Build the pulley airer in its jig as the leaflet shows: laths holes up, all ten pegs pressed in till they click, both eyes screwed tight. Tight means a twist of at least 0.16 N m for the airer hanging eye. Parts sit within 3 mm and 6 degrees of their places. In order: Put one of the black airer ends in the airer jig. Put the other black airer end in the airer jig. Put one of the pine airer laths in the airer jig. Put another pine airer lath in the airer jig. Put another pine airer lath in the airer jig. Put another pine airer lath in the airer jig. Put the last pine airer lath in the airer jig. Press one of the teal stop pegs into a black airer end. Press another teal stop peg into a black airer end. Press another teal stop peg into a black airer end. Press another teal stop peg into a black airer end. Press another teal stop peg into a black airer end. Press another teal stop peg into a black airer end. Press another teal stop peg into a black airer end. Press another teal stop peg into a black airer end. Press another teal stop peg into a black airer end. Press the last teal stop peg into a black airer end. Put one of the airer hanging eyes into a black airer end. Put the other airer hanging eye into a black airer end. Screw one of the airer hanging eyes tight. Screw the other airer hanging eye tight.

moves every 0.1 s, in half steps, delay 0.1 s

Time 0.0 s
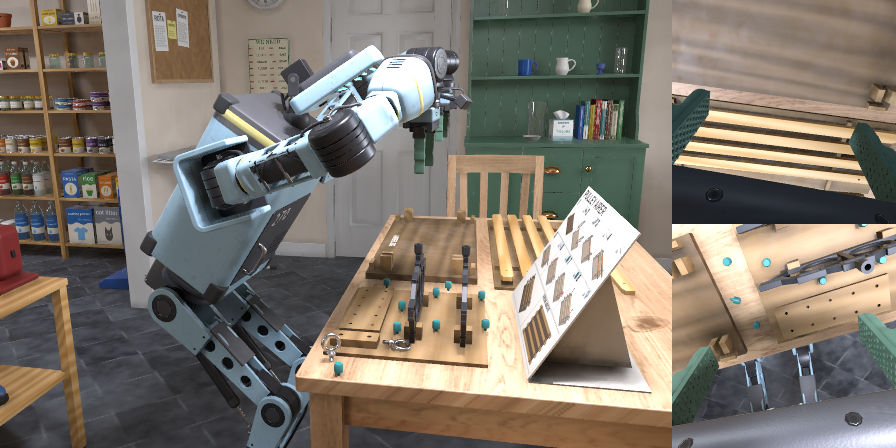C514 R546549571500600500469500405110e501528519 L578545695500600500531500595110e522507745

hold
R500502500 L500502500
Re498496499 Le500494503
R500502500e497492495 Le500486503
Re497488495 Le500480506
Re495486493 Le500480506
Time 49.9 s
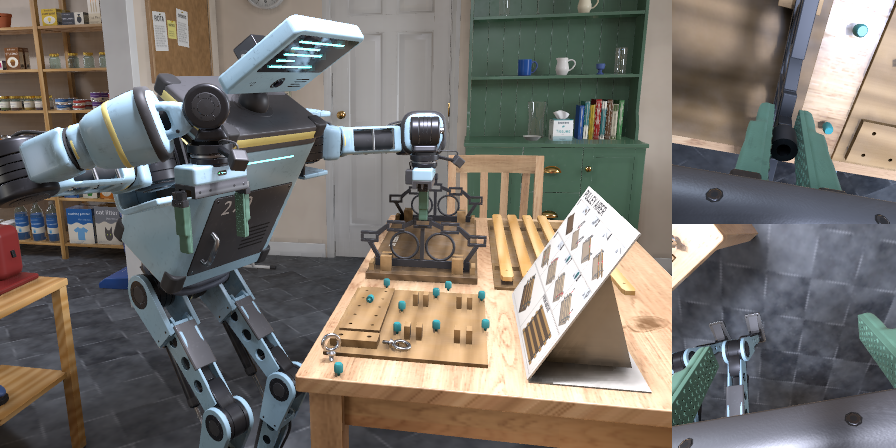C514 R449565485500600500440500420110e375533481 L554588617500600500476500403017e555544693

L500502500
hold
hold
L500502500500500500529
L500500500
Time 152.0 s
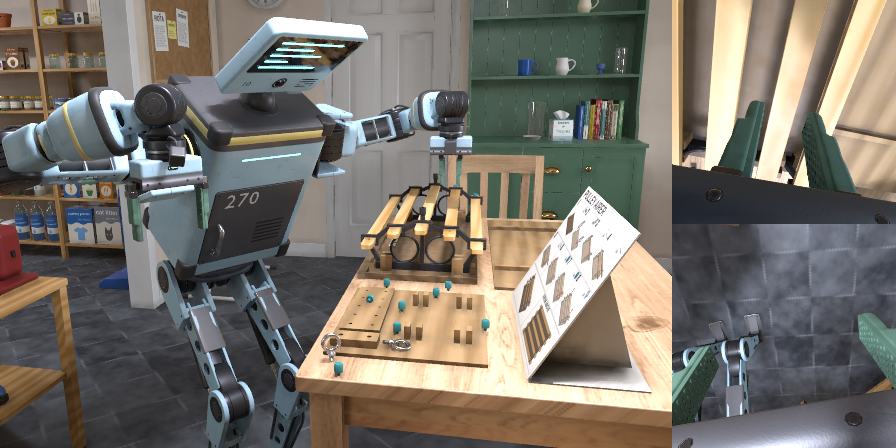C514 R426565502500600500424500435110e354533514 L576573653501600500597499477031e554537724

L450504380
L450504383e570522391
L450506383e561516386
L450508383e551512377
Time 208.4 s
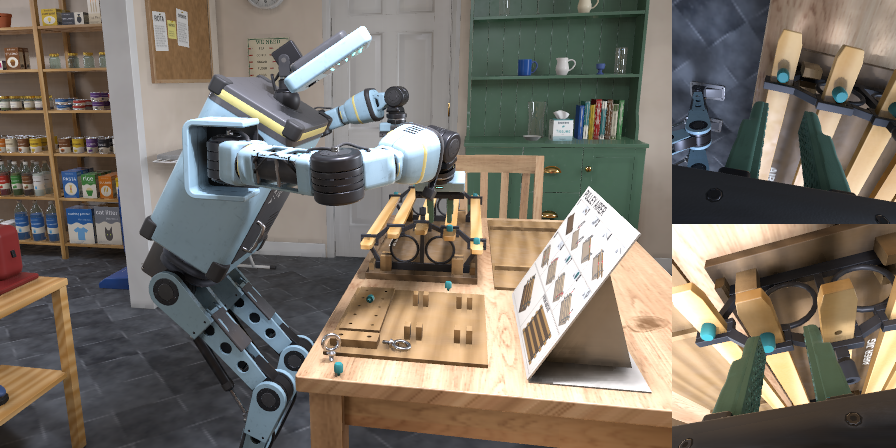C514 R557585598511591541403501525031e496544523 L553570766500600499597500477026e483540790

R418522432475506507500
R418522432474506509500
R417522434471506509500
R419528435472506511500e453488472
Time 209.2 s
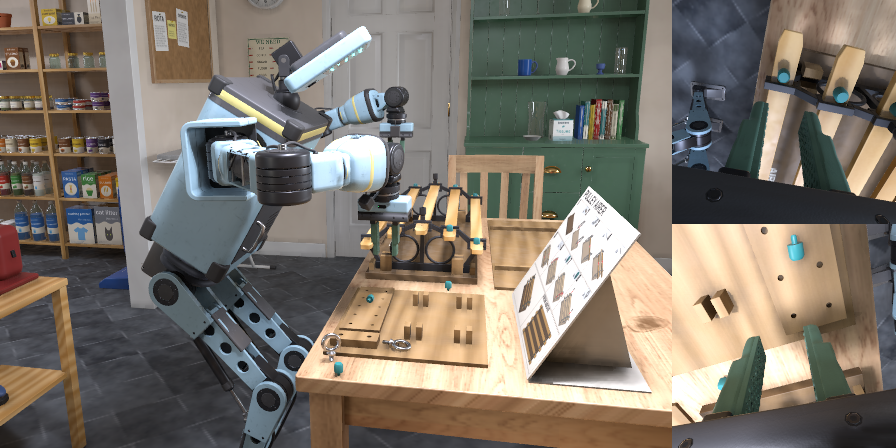C514 R522599570502600504406501533031e472542508 L553570766500600500597500477026e484540790

R459574468490502505500
R479566482
R492552493
R498528499
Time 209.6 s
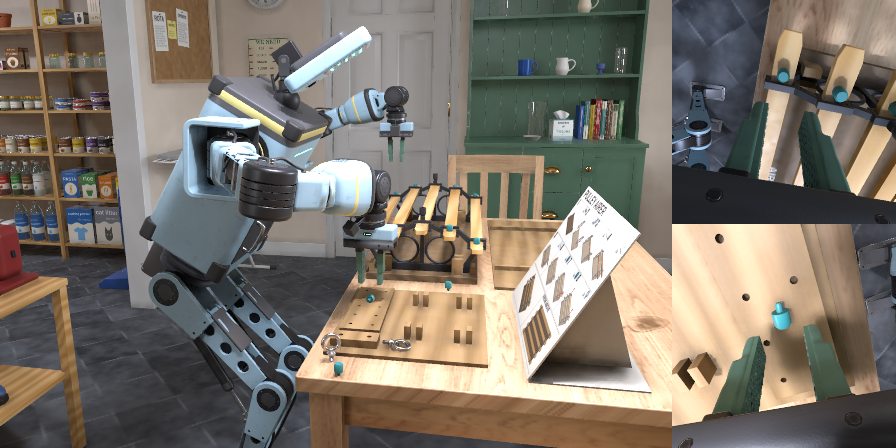C514 R517613566500600500406500534031e468548506 L553570766500600500597500477026e484540790

hold
hold
R502510501500498500500
R502522501
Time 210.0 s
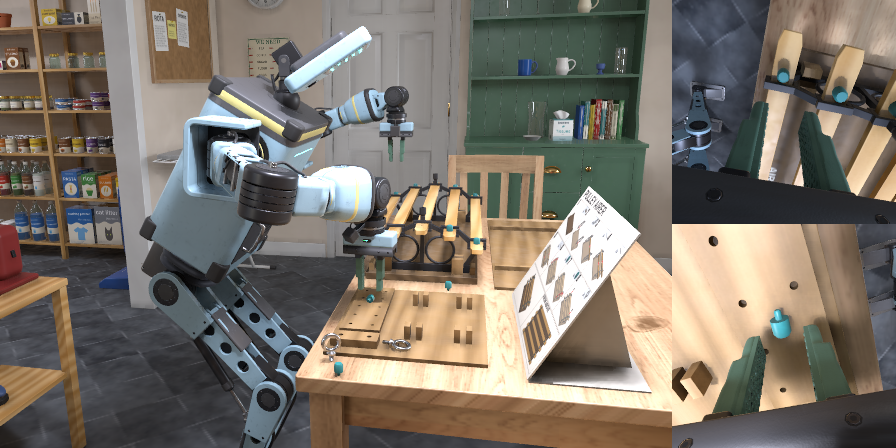C514 R517615566500600500406500533031e468549507 L553570766500600500597500477026e484540790

R500528500500498500500
R500530500
R502520501
hold
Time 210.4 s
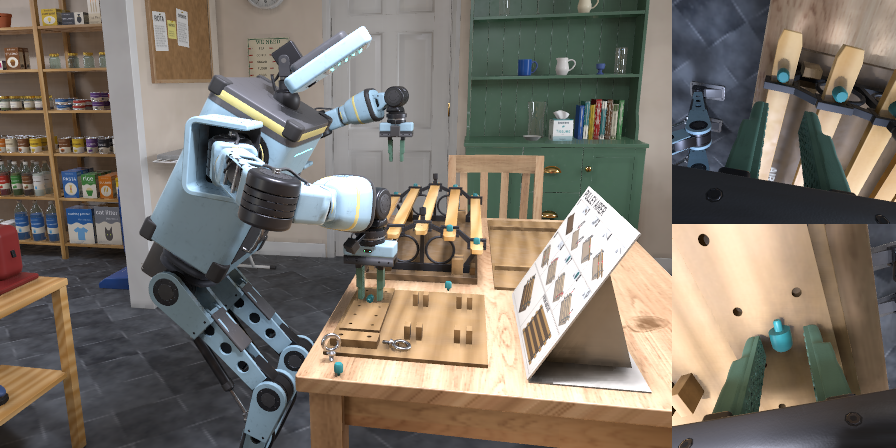C514 R517621566500600500405500532031e469551507 L553570766500600500597500477026e484540790

R500500500
R498500499500500500469
hold
R500500500
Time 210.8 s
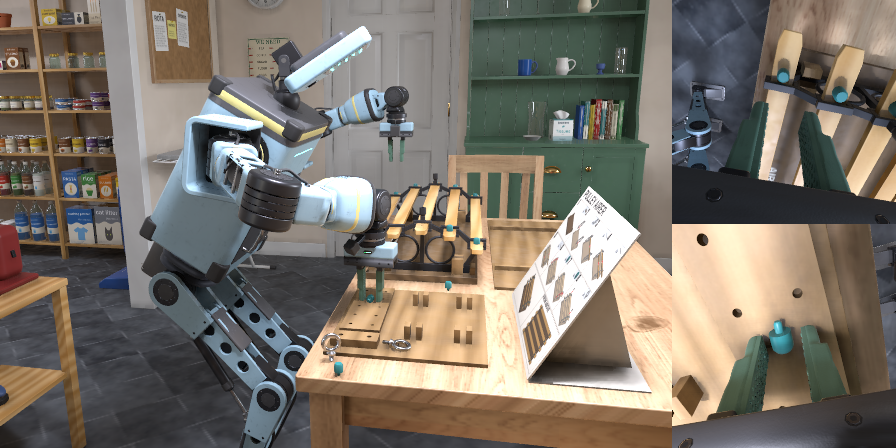C514 R517621566500600500405500532015e469551507 L553570766500600500597500477026e484540790

hold
hold
hold
R500478500e500484500
R502452504501500498500
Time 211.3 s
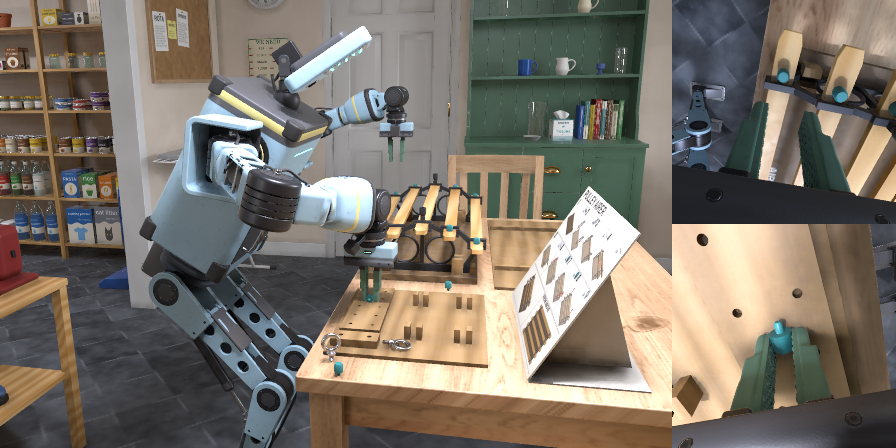C514 R517619566500600500405500532014e469550507 L553570766500600500597500477026e484540790

R508428518507500498500
R514416536518498494500
R523418559541496486500
R530432579565496480500
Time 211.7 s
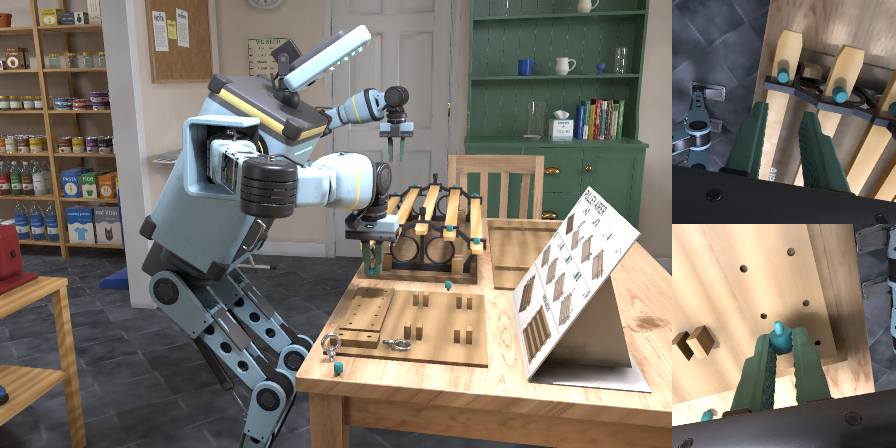C514 R520602574506599516405501531014e467545506 L553570766500600499597500477026e483539790

R530444587581494477500e449510485
R532452588585494475500
R532456586585496475500
R532456583588496475500
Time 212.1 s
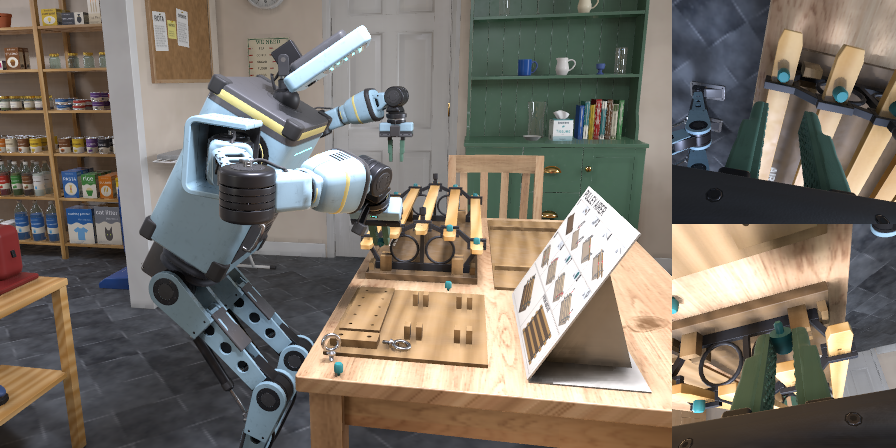C514 R526591593519570569404500526014e458550504 L553570766500600500597500477026e484540790

R531460577582496478500
R529464573575498480500
R529472570567498481500
R526484570558498484500
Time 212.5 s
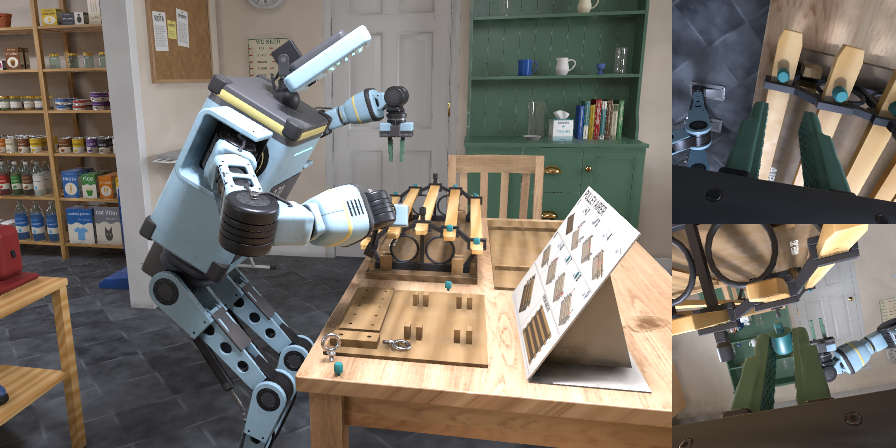C514 R533583609523519596403500523014e461567508 L553570766500600500597500477026e484540790

R521502558539500491500
R514522541518502497500
R506522524e513522516
R501512508e506504505
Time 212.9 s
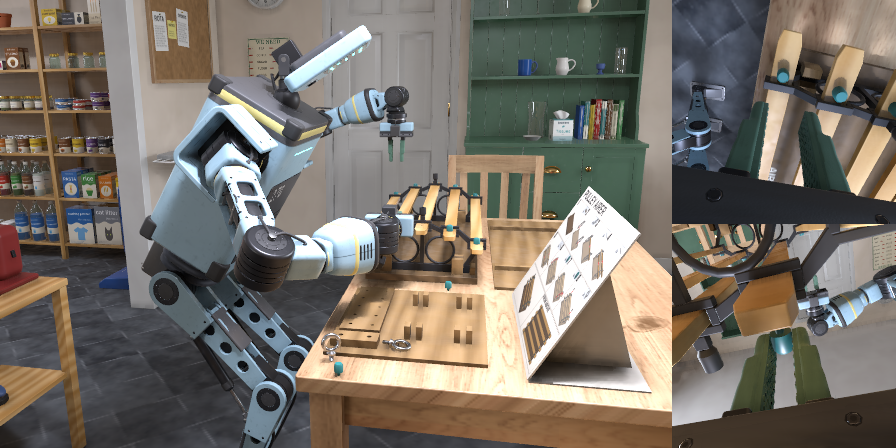C514 R536585619523500597403500523014e465581515 L553570766500600500597500477026e484540790

R499504502500500500500e500498500
hold
hold
R500502500
R498506496
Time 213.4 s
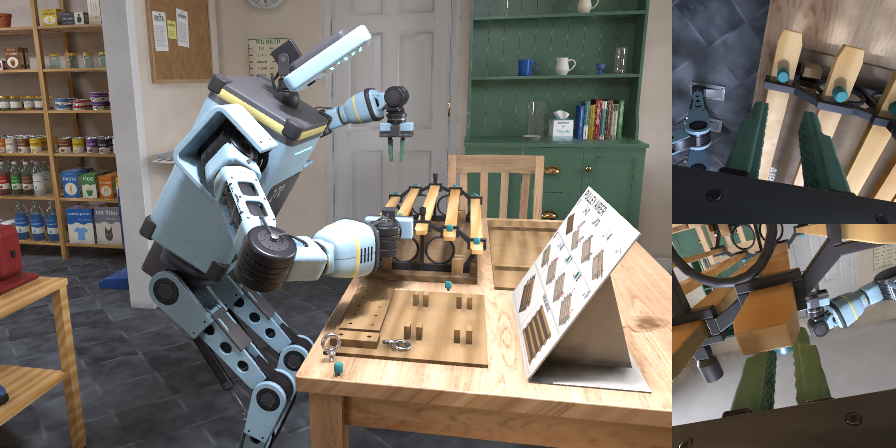C514 R536585619523500597403500523014e465580515 L553570766500600500597500477026e483539790

R497512492
R500512494
R500508500
R500504503
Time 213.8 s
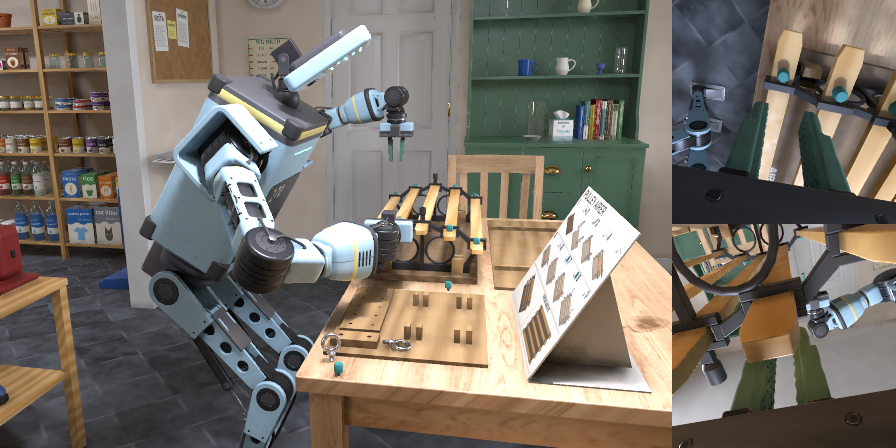C514 R536587618523500597403500523014e464581515 L553570766500600500597500477026e483539790

R500504503
R500508500
R498512499
R498518499
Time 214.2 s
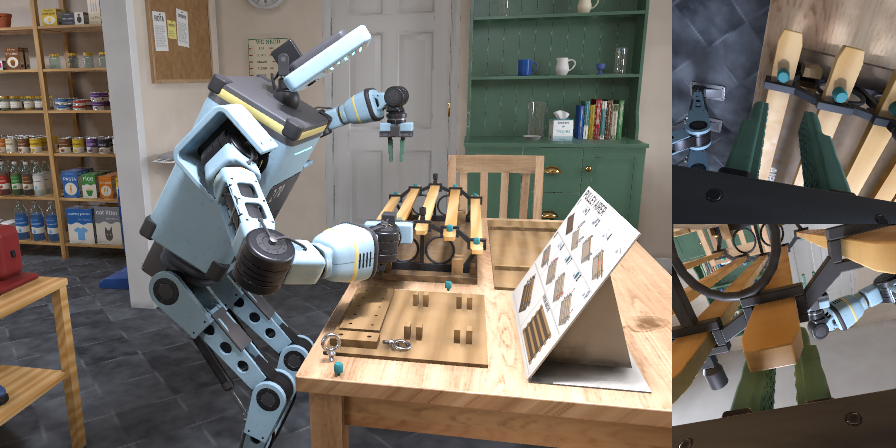C514 R536588618523499597403500523014e464582516 L553570766500600500597500477026e483539790

R500524500
R500522500
hold
hold
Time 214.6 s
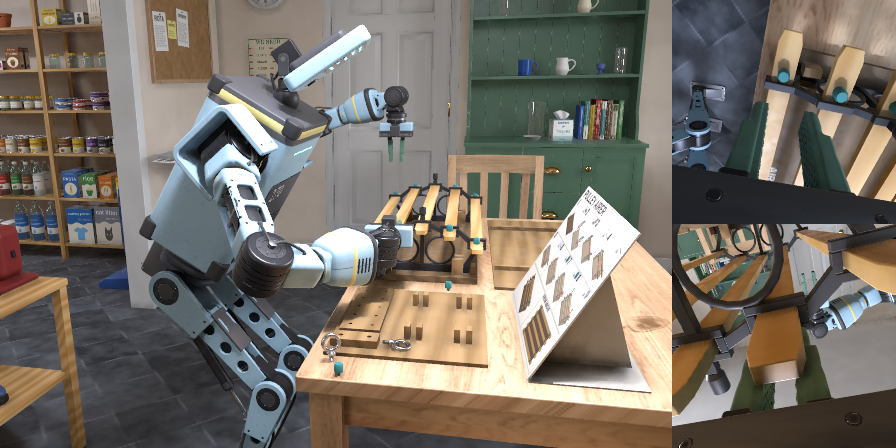C514 R536590618523498597403501523014e463584517 L553570766500600500597499477026e483539790

hold
hold
R500508497
R500502497
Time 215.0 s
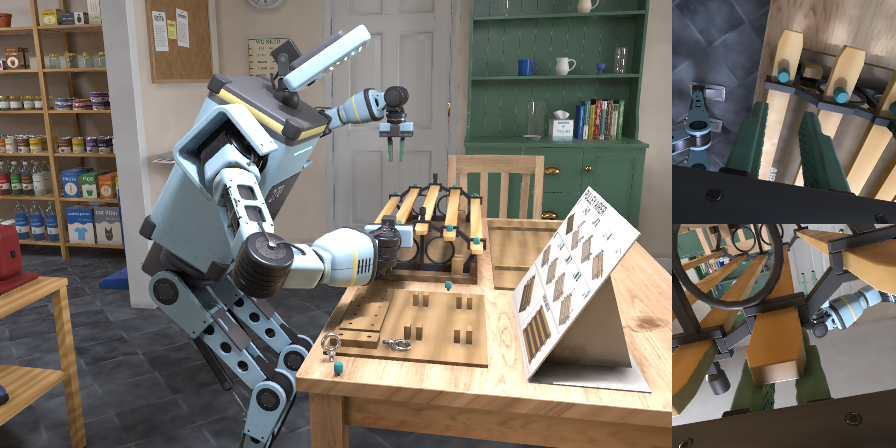C514 R536590618523498597403501523014e463584516 L553570766500600500597500477026e483539790

R500496500
R498494499
hold
R500498500
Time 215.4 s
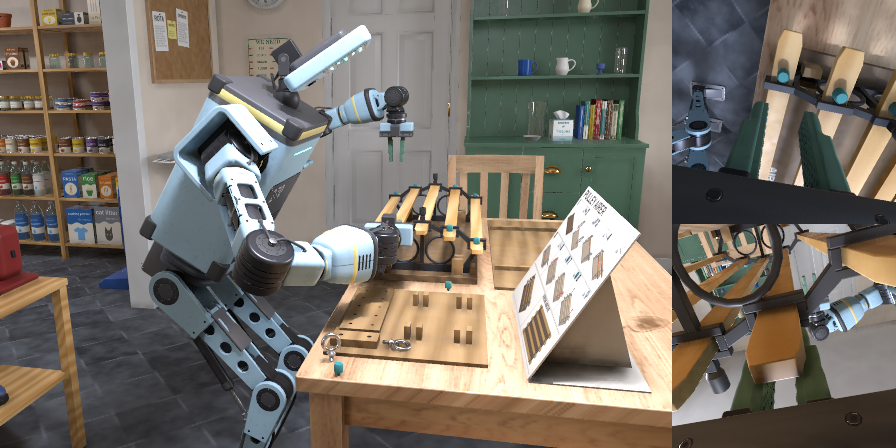C514 R536589618523500597403500523014e463582516 L553570766500600500597500477026e483539790

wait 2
R500502500
R500506500500500500515
R500506500500500500511
R498500499500500500507
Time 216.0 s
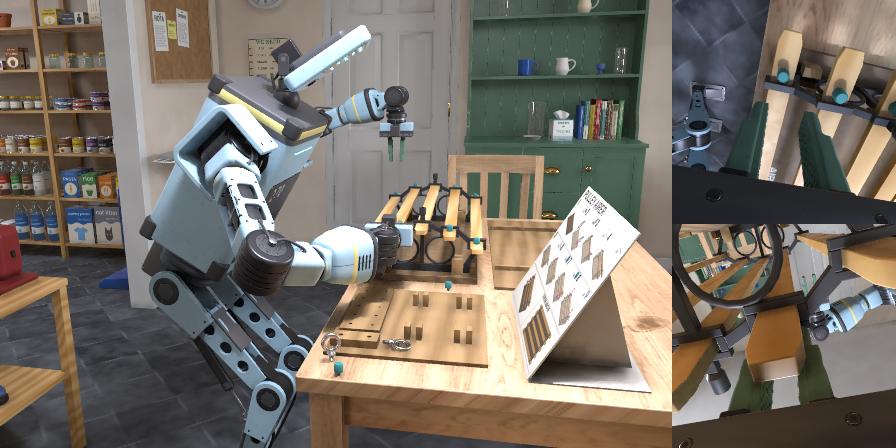C514 R536590618523500597403500523029e463583516 L553570766500600500597500477026e484539790

R496484489
R494470476
R490474454494500500500
R482486432487500502500
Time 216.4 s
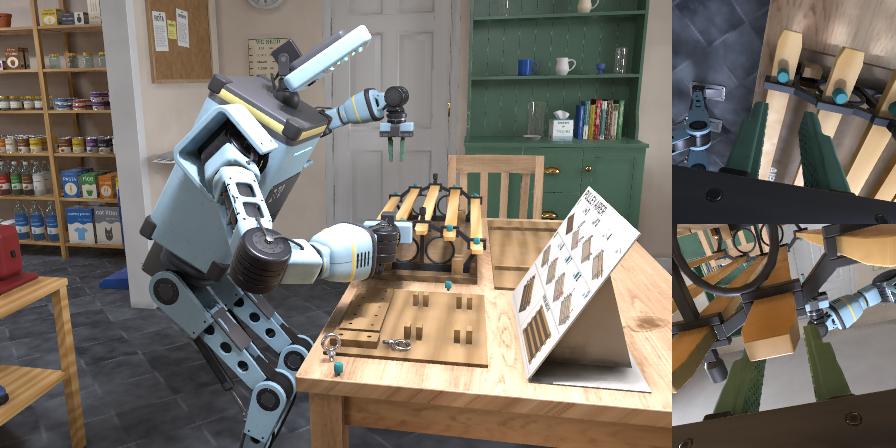C514 R535586614523501597403500523031e460578512 L553570766500600499597500477026e483539790

R473502408479500506500
R468518393471500506500
R466528383464498508500
R464532379457498510500
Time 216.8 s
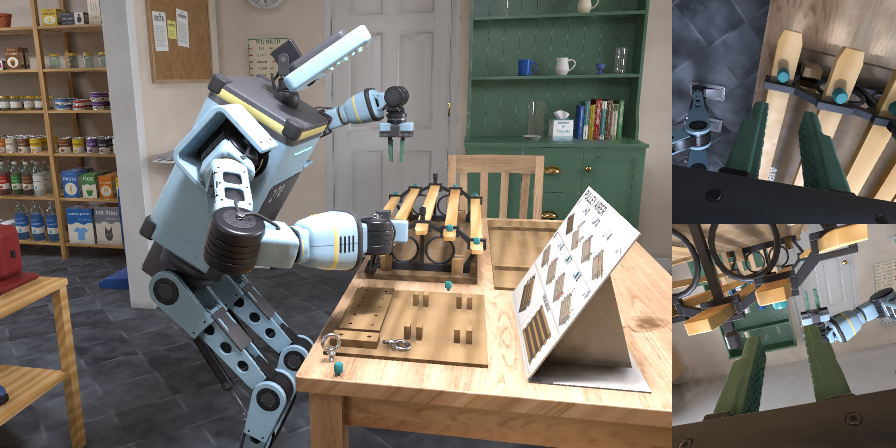C514 R529588593523520595403501524031e447563504 L553570766500600499597500477026e483539790

R464532376453500512500
R464532376450500512500
R464532374447498512500
R465534372447498512500
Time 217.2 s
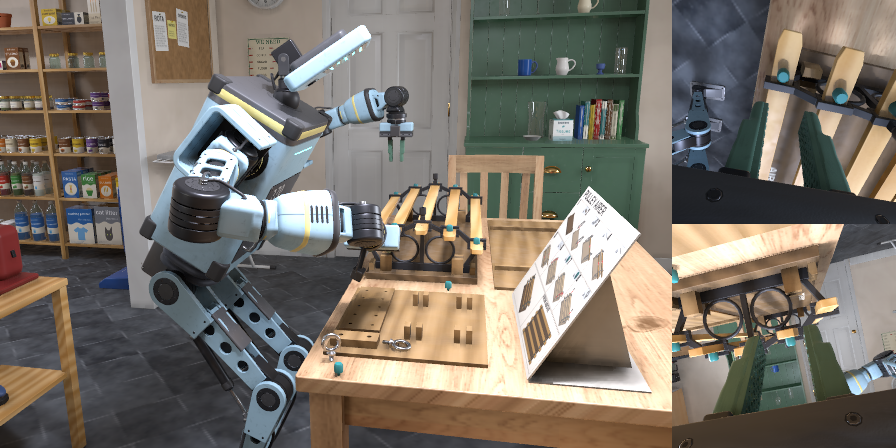C514 R520594566520554582403501523031e435550502 L553570766500600499597500477026e483539790

R465534369446500514500
R464532371444500513500
R462530372446500511500
R462530369447500512500
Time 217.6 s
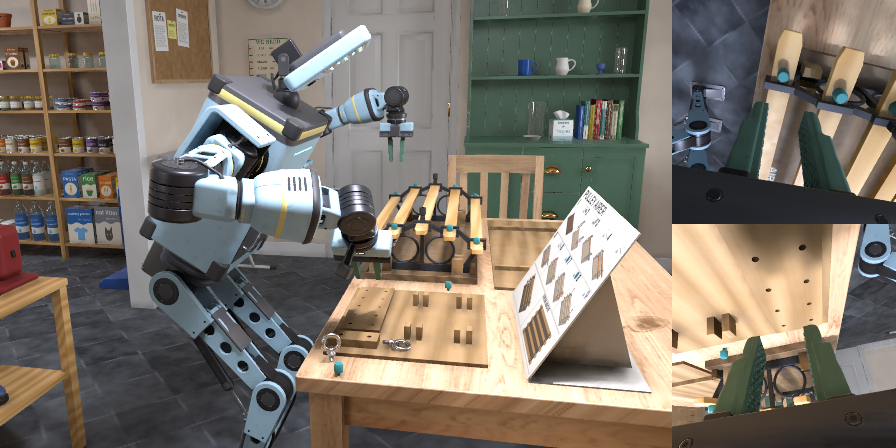C514 R512601538513583554403501523031e428543502 L553570766500600499597500477026e483539790

R462528369450500512500
R462526369453500512500
R462524372457500510500
R464524376462500510500
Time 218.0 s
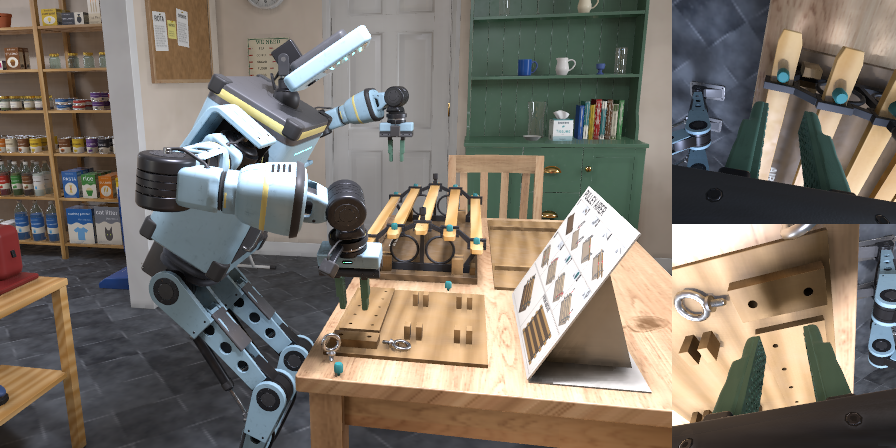C514 R504607510506598521403501523031e424540503 L553570766500600500597500477026e483539790

R468528393469498508500e494504500 Le502500501
R475534415476498506500
R486536449
R494536479496500502500
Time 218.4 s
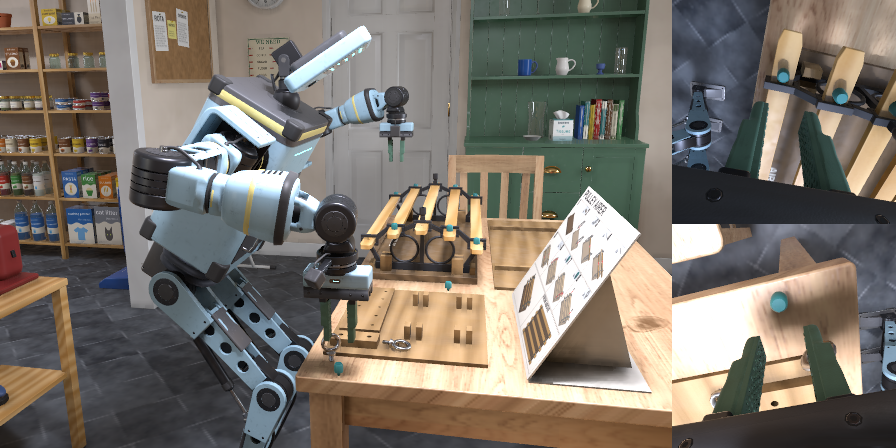C514 R498612490501600502403500523031e423540503 L553570766500600500597500477026e484540790

R500524494497500500500
hold
hold
hold
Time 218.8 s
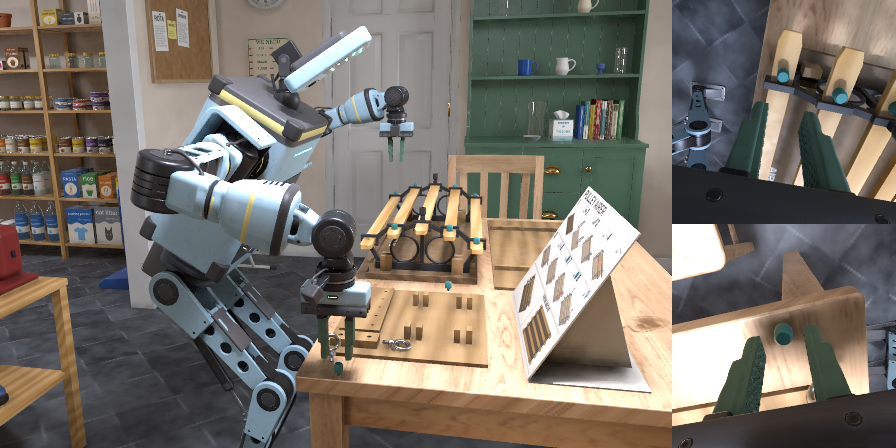C514 R497617487500600500403500523031e424541503 L553570766500600500597500477026e484539790

R503512500
R503526500
R502530501
R500528500
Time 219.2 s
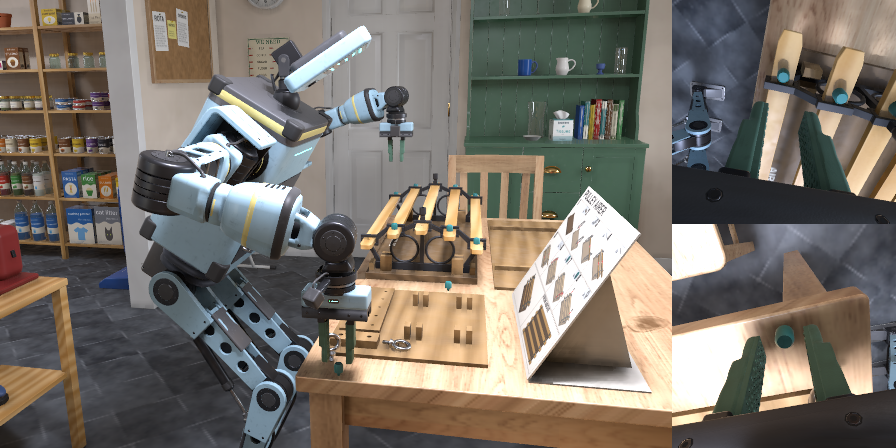C514 R497620487500600500403500523031e425543503 L553570766500600500597500477026e483540790

R500516500
R500506500
hold
R500500500500500500469
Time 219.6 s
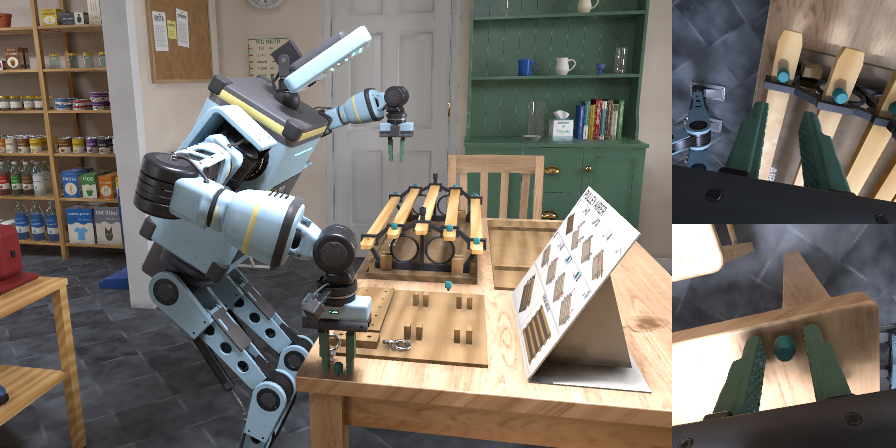C514 R497623487500600500403500523031e426543502 L553570766500600500597500477026e483540790

hold
hold
hold
hold
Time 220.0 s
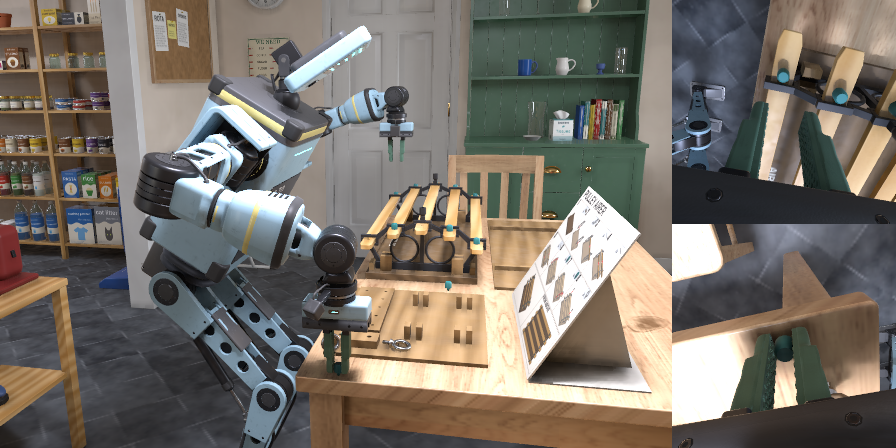C514 R497623487500600500403500523014e426543502 L553570766500600500597500477026e484540790

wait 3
R502480501
R505462507
R517452523
R534450543
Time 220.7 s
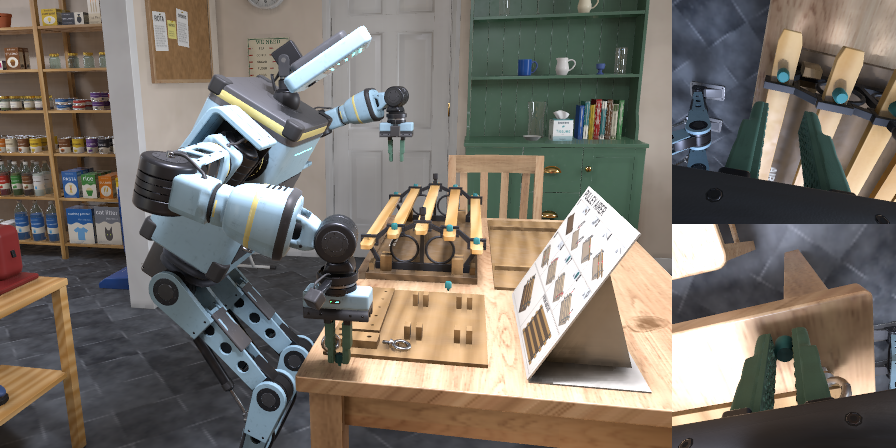C514 R499617490500600500403500523014e425542503 L553570766500600500597500477026e484539790

R550454564
R558462577
R557466584
R555466587e555522497
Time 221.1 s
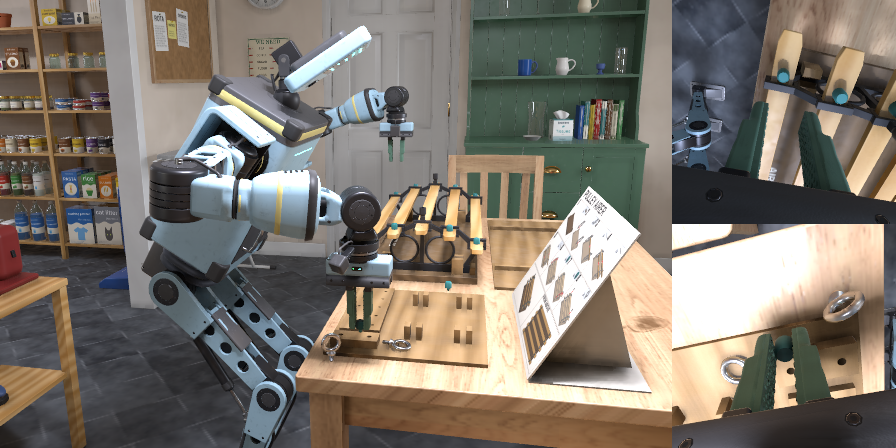C514 R511607506500600500403500523014e434547502 L553570766500600500597500477026e484540790

R549468587e558518500
R548468592
R543472598
R538472596
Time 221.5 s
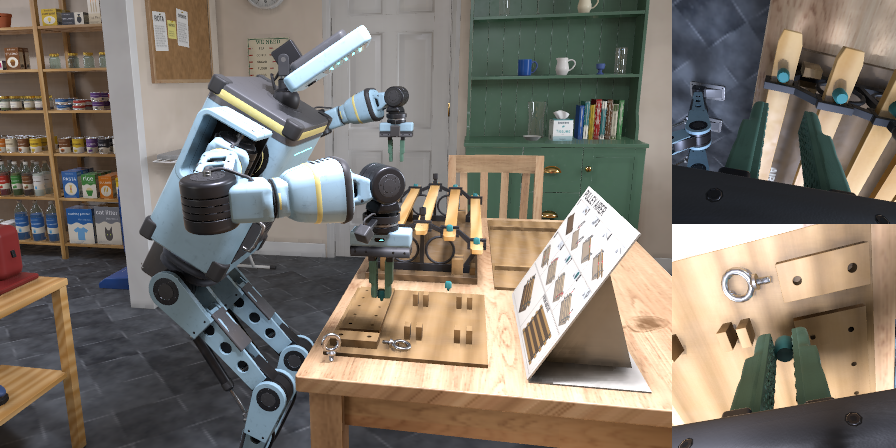C514 R520601523500600500403500523014e444551502 L553570766500600500597500477026e483539790

R533474600
R527476600
R522476603e572512520
R516478604e576508526
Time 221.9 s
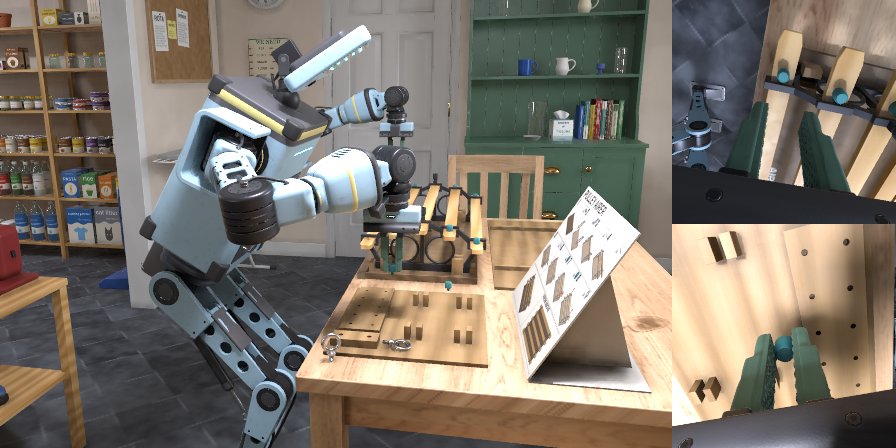C514 R527595548500600500403500523014e464556506 L553570766500600500597500477026e483539790

R512480603e576498528
R508482604e575478530
R502484608e575474536
R497486608e574472540
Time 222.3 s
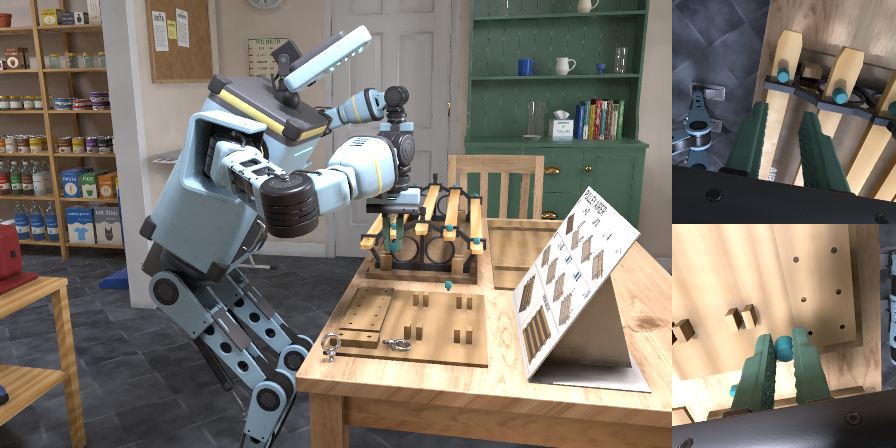C514 R529591571500600499403500523014e481553513 L553570766500600500597500477026e483539790

R491488606e570472542
R486490605e569478549
R482492606e569472557
R479496604e565476562
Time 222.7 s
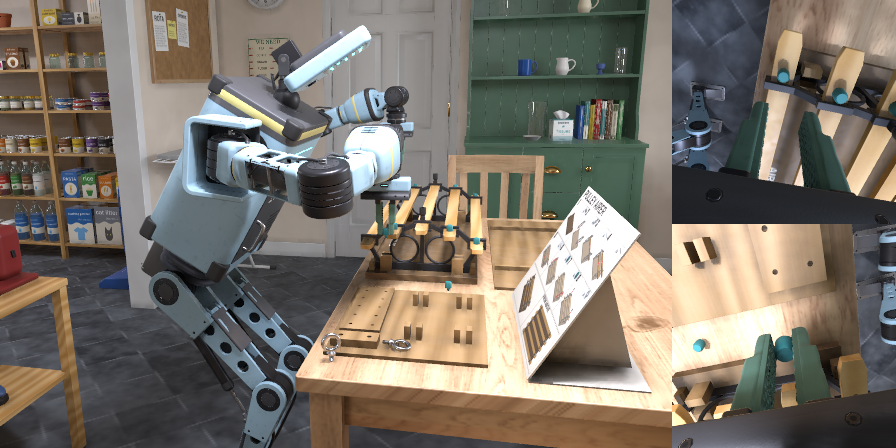C514 R526589595500600500403500523014e497547525 L553570766500600500597500477026e483539790

R472498603e563488568
R469504597
R473514580
R480524560
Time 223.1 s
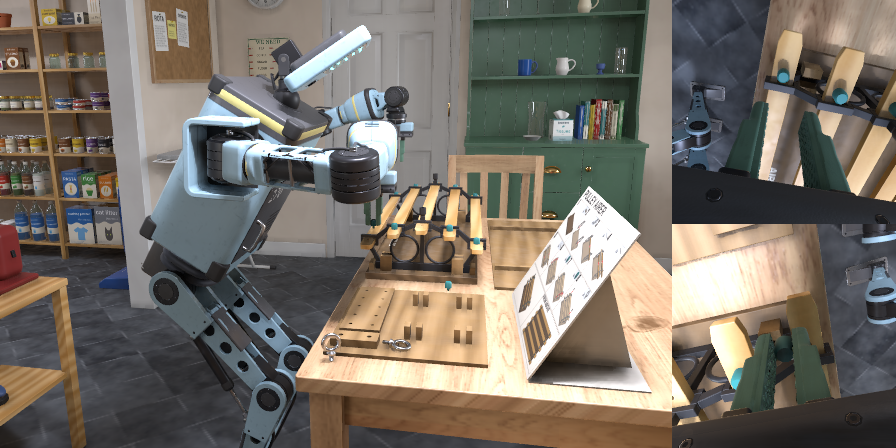C514 R521589613500600500403500523014e507546536 L553570766500600500597500477026e483539790

R488534532
R496536510
R499524502
hold
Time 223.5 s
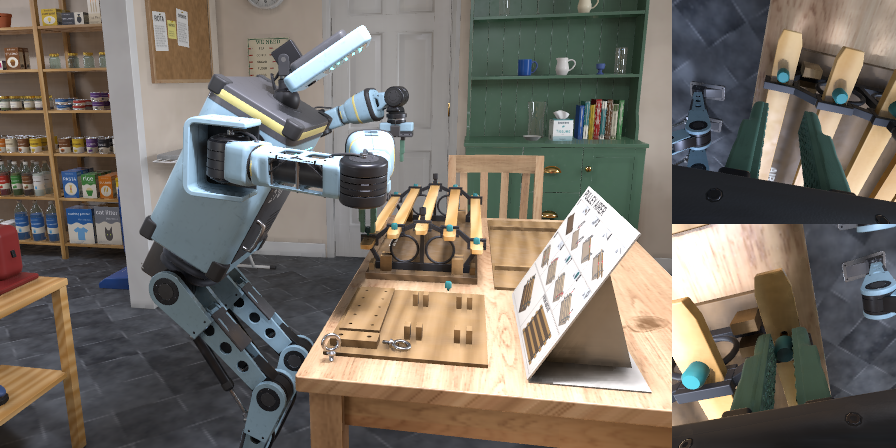C514 R519596619500600500403500523014e511550543 L553570766500600500597500477026e483539790

hold
hold
R504500501
R505502504
R503504503
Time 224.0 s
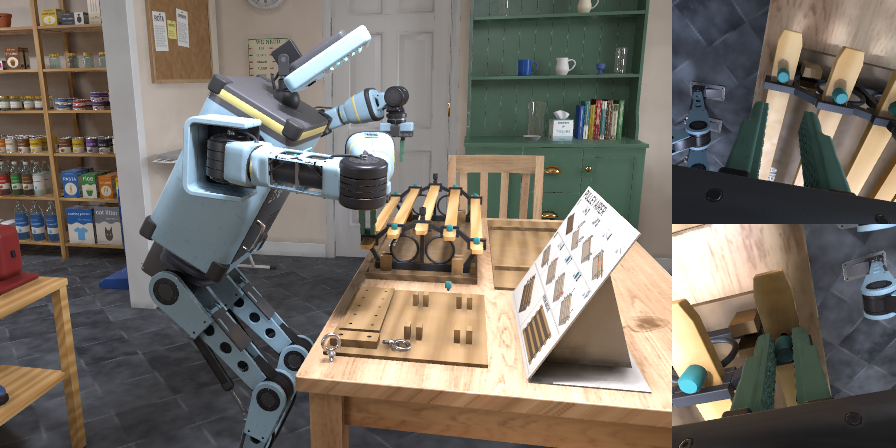C514 R519596620500600500403500523014e512550544 L553570766500600500597500477026e483539790

R500504500
R498504499
R498506499
R500508500
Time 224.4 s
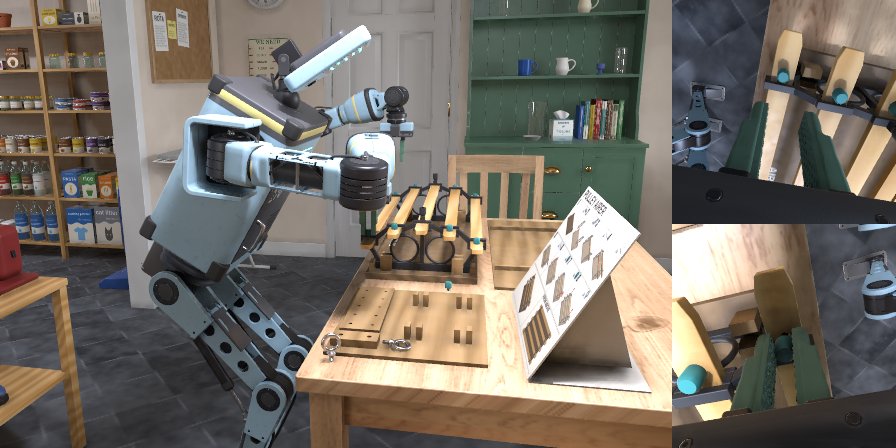C514 R519597620500600500403500523014e512551543 L553570766500600500597500477026e483539790

R502510501
R502516501
R500522500
R500518500
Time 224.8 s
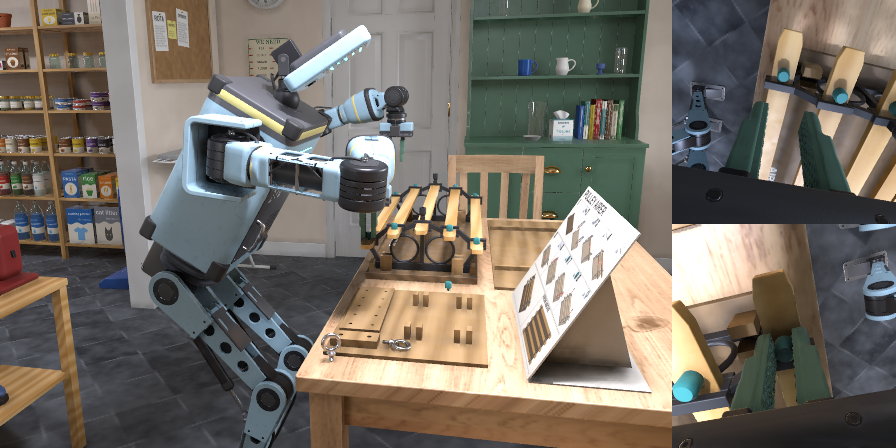C514 R519599620500600500403500523014e511553543 L553570766500600500597500477026e483539790

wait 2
R500504500
R502498501
R502494501
R500492500
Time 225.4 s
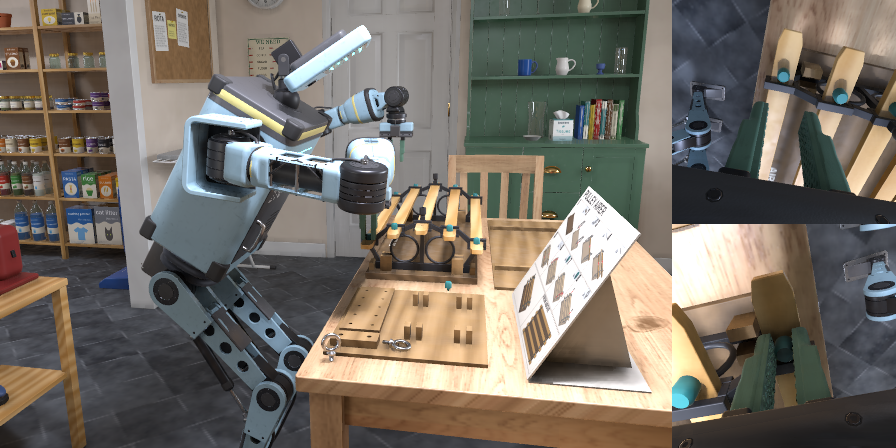C514 R519600620500600500403500523014e511552544 L553570766500600500597500477026e483539790

R500494500
hold
hold
R499500502
R499504502500500500515
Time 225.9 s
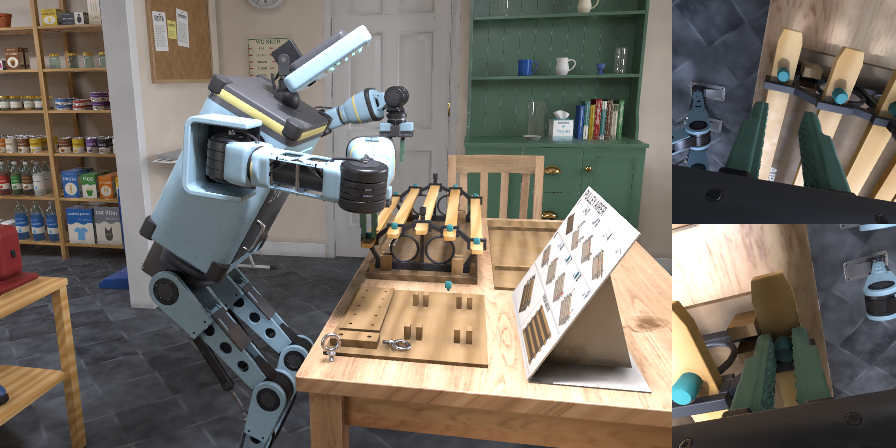C514 R519599620500600500403500523014e511552544 L553570766500600500597500477026e483539790

R500502500500500500511
R501496498500500500511
R501482498
R500464497
